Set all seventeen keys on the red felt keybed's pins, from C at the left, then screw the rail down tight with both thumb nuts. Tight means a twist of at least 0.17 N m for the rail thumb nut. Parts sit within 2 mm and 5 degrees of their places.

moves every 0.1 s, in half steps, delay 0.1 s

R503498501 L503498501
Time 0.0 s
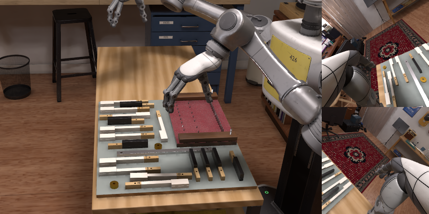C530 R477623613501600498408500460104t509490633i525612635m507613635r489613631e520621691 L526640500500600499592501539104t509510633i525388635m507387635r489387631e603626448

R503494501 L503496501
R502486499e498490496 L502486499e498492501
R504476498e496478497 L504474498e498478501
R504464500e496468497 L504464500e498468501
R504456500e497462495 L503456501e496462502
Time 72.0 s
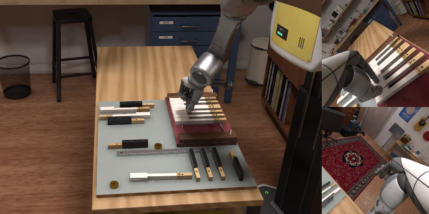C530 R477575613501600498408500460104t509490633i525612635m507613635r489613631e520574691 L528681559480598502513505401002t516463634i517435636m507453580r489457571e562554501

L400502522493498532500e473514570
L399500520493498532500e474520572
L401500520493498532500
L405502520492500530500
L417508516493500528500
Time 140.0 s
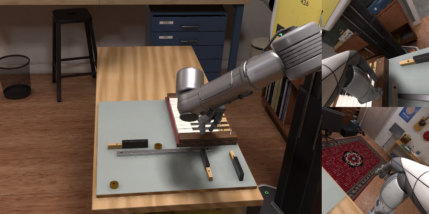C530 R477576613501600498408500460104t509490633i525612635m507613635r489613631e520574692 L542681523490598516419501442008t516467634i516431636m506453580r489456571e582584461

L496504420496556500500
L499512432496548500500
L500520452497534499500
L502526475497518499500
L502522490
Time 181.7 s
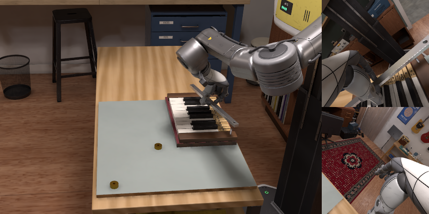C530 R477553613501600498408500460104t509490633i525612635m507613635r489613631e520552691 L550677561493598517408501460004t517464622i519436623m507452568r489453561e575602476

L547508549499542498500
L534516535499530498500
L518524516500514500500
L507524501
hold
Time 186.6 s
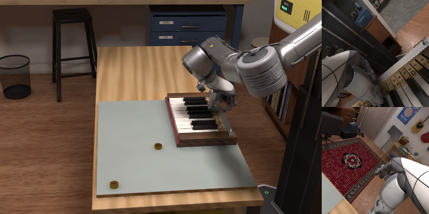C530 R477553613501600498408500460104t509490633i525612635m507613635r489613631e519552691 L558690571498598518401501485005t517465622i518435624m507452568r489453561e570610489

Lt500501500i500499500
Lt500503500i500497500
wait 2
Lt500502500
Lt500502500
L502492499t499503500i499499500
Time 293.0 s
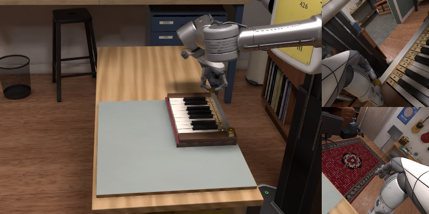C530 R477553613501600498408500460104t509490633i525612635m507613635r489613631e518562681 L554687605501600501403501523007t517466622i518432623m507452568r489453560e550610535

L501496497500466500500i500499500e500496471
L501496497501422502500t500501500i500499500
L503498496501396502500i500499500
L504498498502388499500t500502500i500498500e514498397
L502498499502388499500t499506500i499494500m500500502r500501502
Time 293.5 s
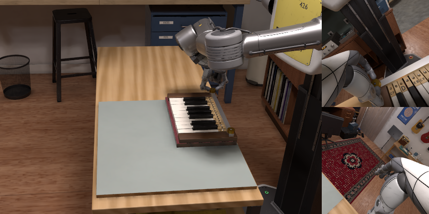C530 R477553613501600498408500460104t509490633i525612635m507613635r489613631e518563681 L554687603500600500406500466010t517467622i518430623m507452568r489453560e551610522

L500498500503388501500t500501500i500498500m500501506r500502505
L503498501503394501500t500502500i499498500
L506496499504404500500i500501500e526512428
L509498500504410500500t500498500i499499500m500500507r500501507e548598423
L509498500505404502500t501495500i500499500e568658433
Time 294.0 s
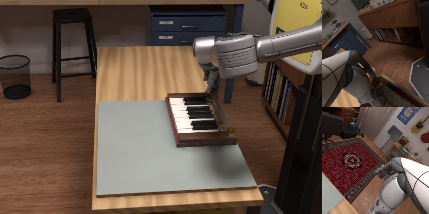C530 R477553614501600498408500460104t509490633i525612635m507613635r489613631e518563681 L555687602500600498474498403015t516471622i517426623m507453574r489455565e555606501

L504498498505406502500r500501505
L503498501505440502500t501495500
L504500505504478503500t500497499i500504499
Lt501488496i502514495m500500498r500500498
L503500501500510500500t500500501i500503500m500500501r499500500
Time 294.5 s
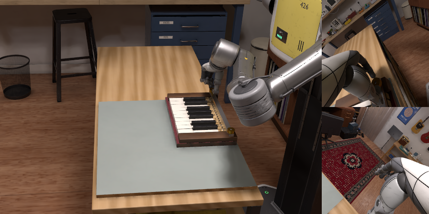C530 R477553613501600498408500460104t509490633i525612635m507613635r489613631e518563681 L556687603499600500527500404009t517465622i518427623m507453580r489457571e567634492

L504500500500552500500t500498500m500500501r499500500
L504500500500590500500t501487496i502510497m500500499r500500499
L499498498500596500500t503475489i505523488m500500496r501500497e436350552
L496496500502590499500t503470486i506528484e458416561
L500496500501592497500t503472486m500500497r500500497e478496561
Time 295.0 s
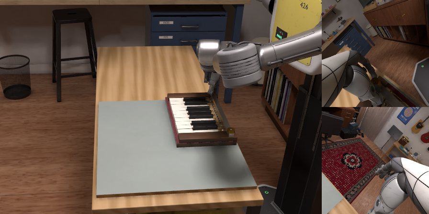C530 R477553613501600498408500460104t509490633i525612635m507613635r489613631e518563681 L555688602498600500466499406005t517463622i524430623m507453577r489457569e557611498

L504496500501602497500t504470486i500529483m500500497r500500497
L503494501501608497500t504470486m500500497r500500497
L504494503499610498500t504471486i506529483m500500497r500500497
L505496502500612500500t503472486i506528483m500500497r500499497
L505496502500610500500t503474487i505527484m500500497r500499497e489492604
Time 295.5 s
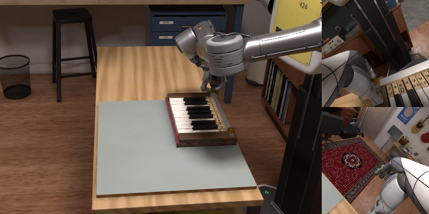C530 R476553614501600498408500460104t509490633i525612635m507613635r489613631e518563681 L553688603500600501403501476006t517463622i518429624m507453573r489456564e551612519

L507496501497582499500t503475488i505525486m500500497
L508496498497538499500t503475488m500499497r500499498
L507496497t503476489i503523487
Lt503476490i505522488r500499499
Lt503478491i504520489m500499499r499499499
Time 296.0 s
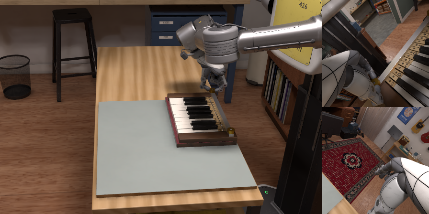C530 R477553613501600498408500460104t509490633i525612635m507613635r489613631e518563681 L553687605501600501403501523007t517464622i520431624m507452568r489455561e550611534

Lt501489496i496510495r500499500
L506494495t500500499i490496501m500500501r500501500
L506492499501470502500t500500499i495497501m500501501
L505494502501426502500t500500499i498496501e504506437
L504498500500400500500
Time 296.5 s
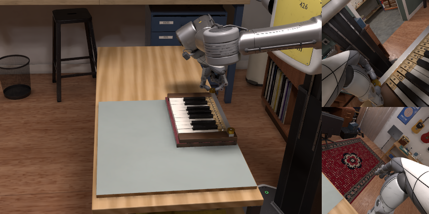C530 R477553613501600498408500460104t509490633i525612635m507613635r489613631e518563681 L553687604500600501400500507008t517466623i519431623m507452569r489455561e550611532

L501500497500390500500e514502401
L501498497502388499500t500503500i500496500
L503498496503388501500t500501500i500499500m500501503r500500503
L503500496503394501500t500499500i500501500m500501512r500501511
L504498498504402500500t501487496i502514495m500501509r500501508e531522424
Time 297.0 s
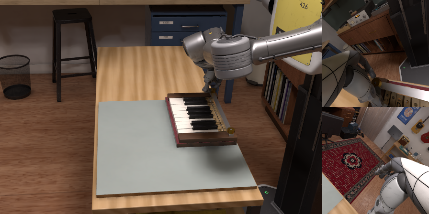C530 R477553613501600498408500460104t509490633i525612635m507613635r489613631e518563681 L554687603499600499442498419012t517468622i518427624m507453570r489455562e553609508

L507498501504418500500t502476491i504524489m500499503r500500503e546586432
L506500499505454502500t503471486i506529483m500500497r500500497e540588457
Lt503473488i505524486m500500497r500500497e523552483
L504504500t503472487i506527485m500500497r500500497
L504504500500512500500t503472487i506528484m500500497r500500497
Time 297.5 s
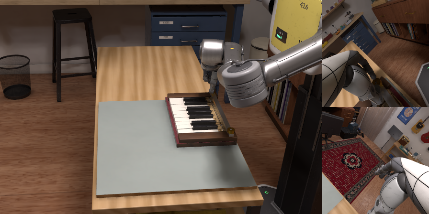C530 R477553613501600498408500460104t509490633i525612635m507613635r489613631e518563681 L555687603499600501486501401005t517463621i518431623m507453575r489456566e561622495

L502504499500550500500t503471487m500500497e472452531
L502504499498584501500t503472487m500500497r500499497
L502504499498602501500t503472488i506527485m500500497r500499497
L504504500499610498500t503473488m500499497
L506504499499612498500t502474488i505526486r500499498
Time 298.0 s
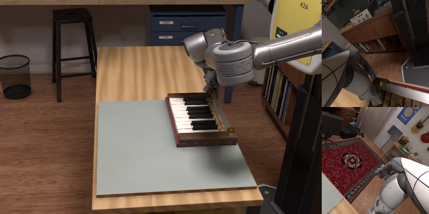C530 R477553614501600498408500460104t509490633i525612635m507613635r489613631e518563681 L554686603499600501429500429005t517463622i518430623m507453570r489455562e555613505

L505504497500610500500t502476489i505524487m500499498
L505504497500612500500t502477490m500499499r500498499
L507504497498604501500t502478490i504523488e488476603
L506504495498566501500t502478491i504522489e493476570
Lt502478491i503521489e498492525
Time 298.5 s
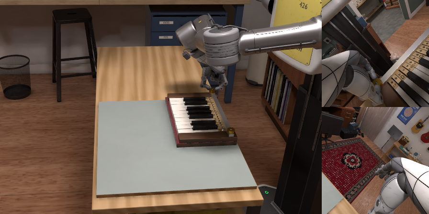C530 R477553614501600498408500460104t509490633i525612635m507613635r489613631e518563681 L553686606501600501402501518007t517464622i523432624m507451568r489453560e550611532

Lt502478490
Lt503478491i500519490
Lt502483494i499516492
L503502492t501494498i499504498
L504500494500494500500t500501500i501499500
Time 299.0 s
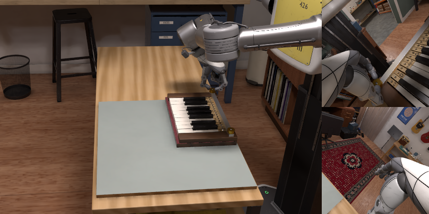C530 R477553613501600498408500460104t509490633i525612635m507613635r489613631e518563681 L553686605501600501403500523006t517465622i522432623m507451568r489453560e550610535

L502500495500456500500
L502502495500414500500t500501500i501497501e506512427
L502500495500394500500t500501500
L502500495502398499500t499503500i500496500e514500403
L504498498504436498500t499508500i498493500m500501504r500501503
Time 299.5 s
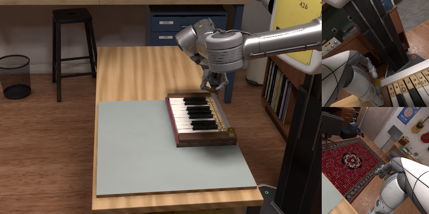C530 R477553613501600498408500460104t509490633i525612635m507613635r489613631e518563681 L554687603500600500408500461009t517466622i523430624m507451568r489453560e551611521

L504498500504476498500t499508500i496492500m500501506r500503506
Li496496500m500500506r500503507
Li497500500m500500507r500502507
Li498502500m500500506r500501505
Lm500501505
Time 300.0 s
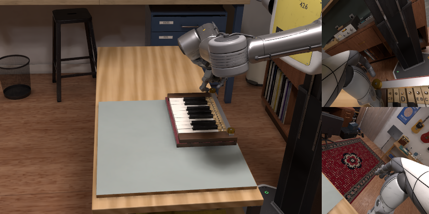C530 R477553614501600498408500460104t509490633i525612635m507613635r489613631e518563681 L554687603501600501417501444020t516475622i518423624m507452576r489457568e552611513

L503498496r500500502
hold
hold
L502506504t500498500i500502500
L503514505t501495500i500505500
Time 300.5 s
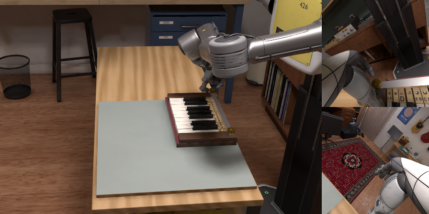C530 R477553613501600498408500460104t509490633i525612635m507613635r489613631e518563681 L554687603501600501417501444020t516475622i518425624m507453580r489457571e552611513

L504510503t501492500i500508500
Lt502490500i501507500
Lt501495500
Lt500499500i500501500
Lt501489496i502512494m500500499r500500499
Lt502477491i504523488m500500496r500500497
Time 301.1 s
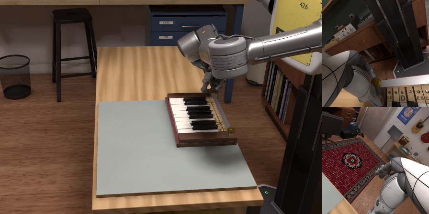C530 R477553613501600498408500460104t509490633i525612635m507613635r489613631e518563681 L554689604501600501417501444009t517468623i518431624m507453580r489457571e552612514

Lt503470486i506529482
Lt503471487m500500497r500500497
Lt503470486i501528482m500500497r500500497
Lt504471487i504528483m500500497r500500497
Lt504470487m500500497r500500497
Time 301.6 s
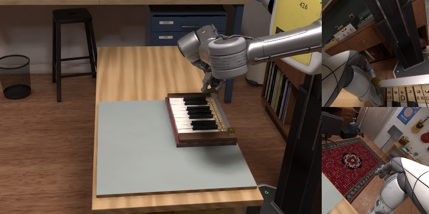C530 R477553613501600498408500460104t509490633i525612635m507613635r489613631e518563681 L554689604501600502417501444006t517466622i519433623m507453575r489457567e552612514

L504498498498502501500t503470487m500500497r500499497
L504498498498516501500t504470487m500500497r500499497
L504498498500530500500t504471487i506527484m500500497r500499497
L504498498500538500500t504471487m500499497r500499498
L504498498501540502500t504472488i506527485r500499498
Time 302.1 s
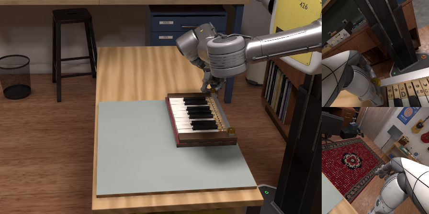C530 R477553614501600498408500460104t509490633i525612635m507613635r489613631e518563681 L554689604501600501409501458006t517465622i518433623m507453570r489455562e552613517

L504498498501538502500t503472488r500499499
L504498498500538500500t503472488m500499499r500498499e494494540
L504498498498538501500t503473488i505526485
L504498498498538501500t503473488
L504498498498538501500t503473488
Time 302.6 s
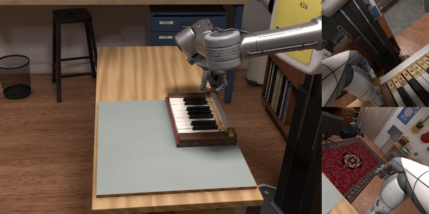C530 R477553614501600498408500460104t509490633i525612635m507613635r489613631e518563681 L554689605501600501400501493007t517465622i519433623m507451568r489453560e550612527

L504498498500538500500t503474488
L503498496501538502500t503474489
L504498498499534503500t503474489i504525485
L504498498498522501500t503473489
Lt503473488
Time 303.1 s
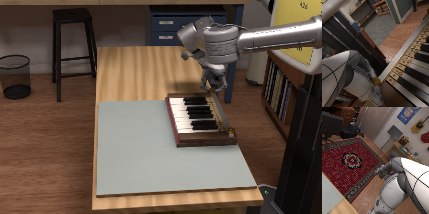C530 R477553613501600498408500460104t509490633i525612635m507613635r489613631e518563681 L554689605501600500404501527007t517466622i519433623m507451568r489453560e550612536

Lt503473489
Lt503474489i505525486
Lt503480492i504520490
Lt501493498i501507497
Lt500501500i499500500
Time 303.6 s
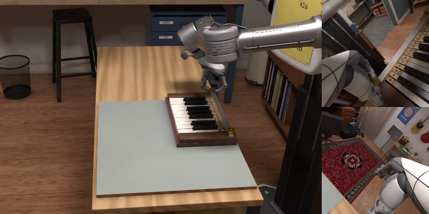C530 R477553613501600498408500460104t509490633i525612635m507613635r489613631e518563681 L554689605501600500404501528007t517466622i520433624m507451568r489453560e550612537

L503498496i499499500
Li500499500
Lt500500499
Lt500502499i499498499
Lt499505500i499494500m500501504r500502503
Lt499506500m500502507r500503507
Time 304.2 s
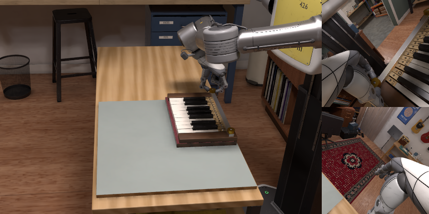C530 R477553613501600498408500460104t509490633i525612635m507613635r489613631e518563681 L554689605501600500404501528013t516469621i518430623m507451568r489453560e550612537

Lt499503500m500502508r500503507
Lt500501500i500499500m500501507r500502507
Li500501500m500500505
Li500501500m500499504r500500503
hold
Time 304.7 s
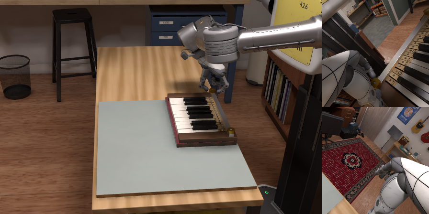C530 R477553613501600498408500460104t509490633i525612635m507613635r489613631e518563681 L554689605501600500404501528018t516473622i517426624m507453578r489457570e550612536

Lr500500501
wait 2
L503498501
hold
L503498501
hold
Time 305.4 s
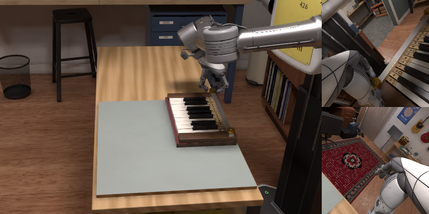C530 R477553613501600498408500460104t509490633i525612635m507613635r489613631e518563681 L554689606501600500404501528018t516473622i517426624m507453580r489457571e550612537

hold
hold
L504498498501468502500e500498471
L504498498501436502500
L503498496500424500500e504504432
L501498497502422499500
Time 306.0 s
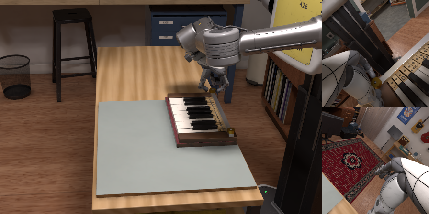C530 R477553614501600498408500460104t509490633i525612635m507613635r489613631e518563681 L554689605500600500400500498018t516473622i517426624m507453580r489457571e550612531

L502498499502422499500
L504498500502426499500e512502431
L504498500502454499500
L504498498
hold
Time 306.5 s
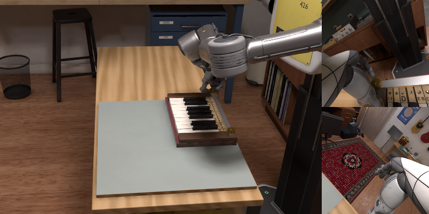C530 R477553613501600498408500460104t509490633i525612635m507613635r489613631e518562681 L554688604500600500417501445018t516473622i517426624m507453580r489457571e552612515

Lt500499501i500502500
Lt500499500i500502499
Lt500493499i501508498m500500498r500499498
Lt500499500i500501500m500501500r500500501
L502500499t500494499i501506499m500500499r500500499
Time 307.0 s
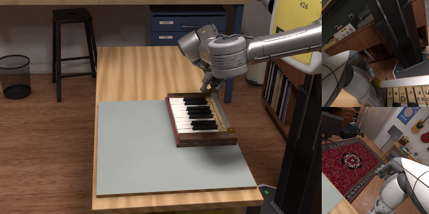C530 R477553613501600498408500460104t509490633i525612635m507613635r489613631e518563681 L554688604501600501417501445012t516470622i518430623m507453579r489456570e552612514

Lt501485496i502513495m500500498r500500498
Lt503473490i505525487m500500496r500500497
Lt503471488i506526485r500500497
Lt503470487i506527484m500500497r500500497
Lt503471487m500500497r500500497
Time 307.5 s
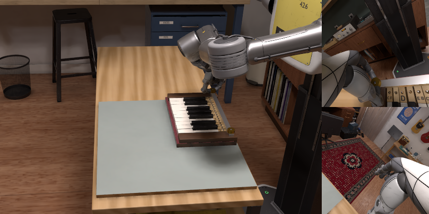C530 R477553613501600498408500460104t509490633i525612635m507613635r489613631e518563681 L554689604501600501417501445007t517466621i518434622m507453576r489457567e552612514

Lt503471487m500500497r500500497
Lt503471487m500500497r500499497
L504498500501502502500t503471488m500500497r500499497
L504498500501516502500t503471488m500500497r500499497
L504498500500530500500t503471488m500499497r500499498
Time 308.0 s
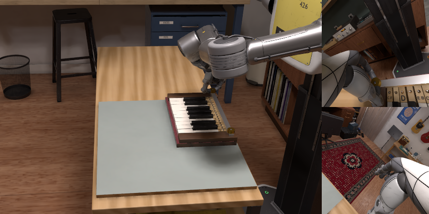C530 R477553613501600498408500460104t509490633i525612635m507613635r489613631e518563681 L554689604500600501415501447007t517466621i519434622m507453571r489455563e552612514

L504498500500536500500t503471487
L504496500500538500500t503471487r500498499
L504498498498540501500t503471487m500499499
L504498498498540501500t503471487e493494543
L504496500500538500500t503471488
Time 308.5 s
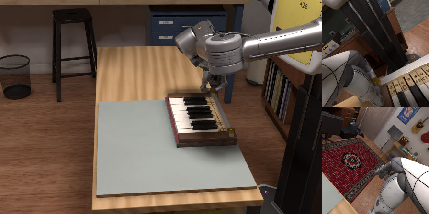C530 R477553613501600498408500460104t509490633i525612635m507613635r489613631e518563681 L554689605501600501402501479007t517466621i519434622m507452568r489453560e551613523

L504498498500538500500t503471488
L504498498498538501500t503471488
L504496498499538503500t503471487
L504498498501538502500t503471487e497488537
L504498498500536500500t503471487
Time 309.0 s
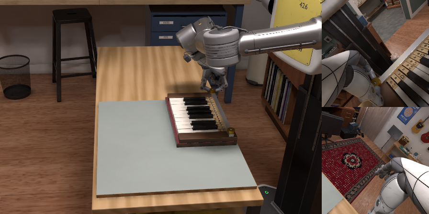C530 R477553614501600498408500460104t509490633i525612635m507613635r489613631e518563681 L554689605501600501401501515007t517466621i519434622m507451568r489453560e550612532

L504496498498522501500t503471487
Lt503471487
Lt503471487
L502498499500500500500t503471487
Lt503471487
Lt503471487
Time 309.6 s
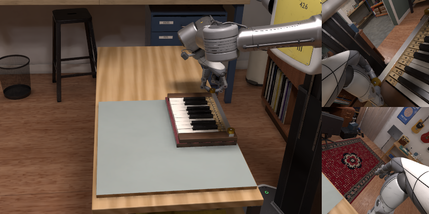C530 R477553613501600498408500460104t509490633i525612635m507613635r489613631e518563681 L554689605501600500404501528007t517466621i519434622m507451568r489453560e550611537

Lt502478491i504521489
L504496498t500492498i501508497
Lt500501500i499500500
Li499500500
Lt500500499i500500499
Lt500500499i500500499
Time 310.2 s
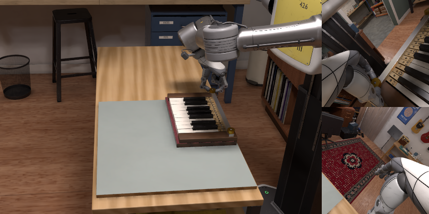C530 R477553613501600498408500460104t509490633i525612635m507613635r489613631e518563681 L554689605501600500404501528011t517469622i518432623m507451568r489453560e550611537

Lt500502499i500498499
Lt500503500i500496500
Lt499503500
Lm500501503r500501503
Lt500501501i499498501m500501506r500502506
Lm500501506r500503507
Lm500500507r500502507
